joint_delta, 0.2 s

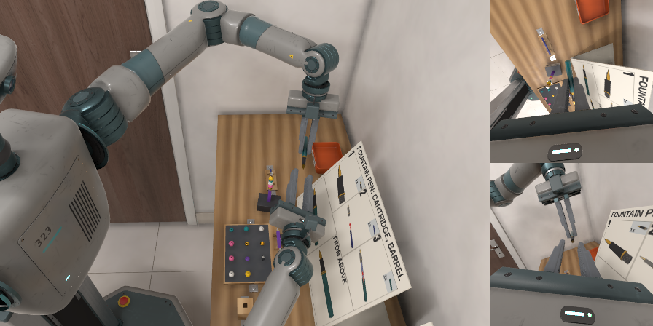R joints 51 1 -69 84 111 -23 145, 540 350 226, -3 100 0, 91 3 -42, 32. L joints 107 72 -104 103 -76 86 -58, 540 454 232, 0 -18 -98, 100 3 0, 11. Torso joints 727. Base. Camera 513 -307 978, -13 66 -74, 98 20 1

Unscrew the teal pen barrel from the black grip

R501500499500499501502500 L500497499505503496508489 B500500500
